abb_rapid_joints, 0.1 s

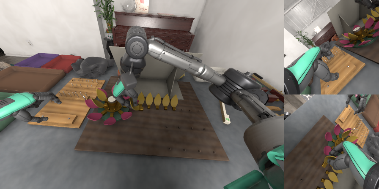R joints 88 39 -64 119 84 -99 6, 403 -79 140, -10 -43 -90, 32 84 -43, 0, tips 15 40 123, 23 53 125, 7 52 125, -11 43 56, -22 41 51. L joints 107 94 -107 127 97 -19 -16, 491 239 96, 33 -26 -91, -71 57 -42, 58, tips 15 -10 124, 24 -84 125, 6 -83 126, -10 -41 66, -21 -39 60. Torso joints 182. Base. Camera 172 -27 429, 67 -25 -70, -29 -95 6
T_ROB_R: MoveAbsJ [87.9,38.9,-64.0,119.3,84.2,-99.4,5.8], vmax, fine, tool0;
T_ROB_R: g_MoveTo 0.0;
T_ROB_R: Set_thumb [15.4,39.5,123.4];
T_ROB_R: Set_index [22.6,52.7,124.7];
T_ROB_R: Set_middle [7.0,51.7,124.9];
T_ROB_R: Set_ring [-10.5,43.1,56.1];
T_ROB_R: Set_little [-21.8,41.4,50.7];
T_ROB_L: MoveAbsJ [106.7,94.1,-107.0,126.8,96.5,-19.4,-15.9], vmax, fine, tool0;
T_ROB_L: g_MoveTo 58.5;
T_ROB_L: Set_thumb [15.5,-10.1,124.2];
T_ROB_L: Set_index [23.5,-83.7,125.5];
T_ROB_L: Set_middle [6.1,-83.4,125.5];
T_ROB_L: Set_ring [-10.0,-40.6,66.0];
T_ROB_L: Set_little [-21.1,-39.0,59.9];
Set_torso [182.4];
Set_base [0.0,0.0,0.0];

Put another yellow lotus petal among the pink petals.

T_ROB_R: MoveAbsJ [88.2,36.5,-64.3,117.8,84.7,-99.3,0.4], vmax, fine, tool0;
T_ROB_R: g_MoveTo 0.5;
T_ROB_R: Set_thumb [20.1,71.7,106.8];
T_ROB_R: Set_index [19.9,37.2,117.6];
T_ROB_R: Set_middle [4.1,34.5,114.2];
T_ROB_R: Set_ring [-10.8,43.4,56.0];
T_ROB_R: Set_little [-21.0,40.6,51.3];
T_ROB_L: MoveAbsJ [106.7,94.1,-107.0,126.8,96.6,-19.4,-16.0], vmax, fine, tool0;
T_ROB_L: g_MoveTo 58.8;
T_ROB_L: Set_thumb [15.8,-10.2,124.3];
T_ROB_L: Set_index [23.5,-84.6,125.5];
T_ROB_L: Set_middle [6.1,-83.6,125.5];
T_ROB_L: Set_ring [-10.0,-40.9,65.9];
T_ROB_L: Set_little [-21.6,-39.6,59.2];
Set_base [-0.2,0.0,0.0];
